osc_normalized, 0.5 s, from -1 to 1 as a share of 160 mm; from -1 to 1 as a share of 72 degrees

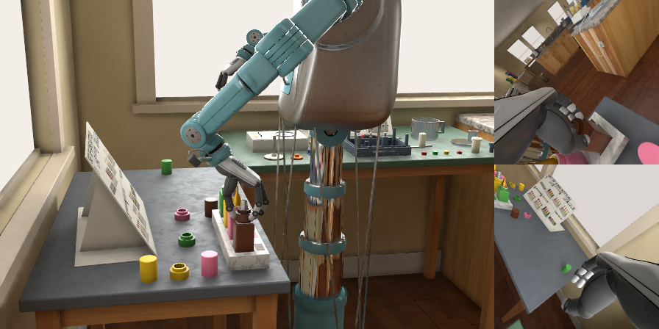R 299 -448 278, 0 0 -100, 87 50 0, 35, tips 16 22 124, 21 72 126, 4 72 125. L 243 415 125, 1 1 -100, 100 -4 1, 30, tips 13 -23 124, 22 -65 125, 5 -73 126. Base. Camera 233 1664 588, 0 -96 -26, -100 -1 1

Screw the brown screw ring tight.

[0.000, 0.000, 0.000, 0.000, 0.000, 0.000, 0.27, 0.000, 0.000, 0.000, 0.000, 0.000, 0.000, 0.000, 0.000, 0.000, 0.000, 0.000, 0.000, 0.003, -0.001, -0.007, 0.29, 0.032, 0.163, 0.056, 0.005, -0.080, 0.021, -0.003, -0.091, 0.023, 0.000, 0.000, 0.000]
